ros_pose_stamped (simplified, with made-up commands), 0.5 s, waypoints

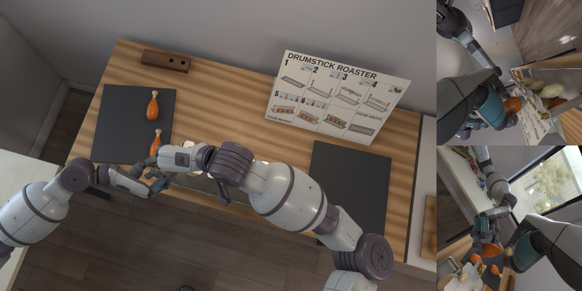R 607 200 329, 36 31 -88, -29 93 21, 8, tips 22 36 153, 24 75 154, 9 54 85. L 580 221 249, 79 -55 -27, 57 82 0, 23, tips 22 -28 153, 22 -87 155, 9 -55 78. Base. Camera 418 12 1216, 27 8 -96, 28 -96 0
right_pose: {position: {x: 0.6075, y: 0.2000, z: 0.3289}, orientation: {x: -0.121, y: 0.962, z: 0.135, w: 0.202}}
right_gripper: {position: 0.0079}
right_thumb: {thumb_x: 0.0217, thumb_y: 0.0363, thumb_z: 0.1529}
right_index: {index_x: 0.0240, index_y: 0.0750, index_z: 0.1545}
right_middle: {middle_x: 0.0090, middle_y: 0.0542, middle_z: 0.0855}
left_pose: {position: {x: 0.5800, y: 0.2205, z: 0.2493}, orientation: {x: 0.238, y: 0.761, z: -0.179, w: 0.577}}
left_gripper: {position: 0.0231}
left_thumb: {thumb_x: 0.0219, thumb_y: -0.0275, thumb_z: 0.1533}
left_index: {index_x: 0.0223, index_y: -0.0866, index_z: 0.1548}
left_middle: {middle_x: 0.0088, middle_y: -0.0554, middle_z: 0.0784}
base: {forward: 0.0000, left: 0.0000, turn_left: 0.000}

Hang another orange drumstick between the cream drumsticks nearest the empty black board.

right_pose: {position: {x: 0.6081, y: 0.1996, z: 0.3287}, orientation: {x: -0.123, y: 0.961, z: 0.135, w: 0.206}}
right_gripper: {position: 0.0000}
right_thumb: {thumb_x: 0.0227, thumb_y: 0.0483, thumb_z: 0.1498}
right_index: {index_x: 0.0258, index_y: 0.0642, index_z: 0.1510}
right_middle: {middle_x: 0.0090, middle_y: 0.0542, middle_z: 0.0803}
left_pose: {position: {x: 0.5538, y: 0.2389, z: 0.2593}, orientation: {x: 0.238, y: 0.761, z: -0.179, w: 0.577}}
left_gripper: {position: 0.0328}
left_thumb: {thumb_x: 0.0224, thumb_y: -0.0194, thumb_z: 0.1534}
left_index: {index_x: 0.0213, index_y: -0.0954, index_z: 0.1541}
left_middle: {middle_x: 0.0088, middle_y: -0.0545, middle_z: 0.0834}
base: {forward: -0.0001, left: -0.0005, turn_left: 0.000}
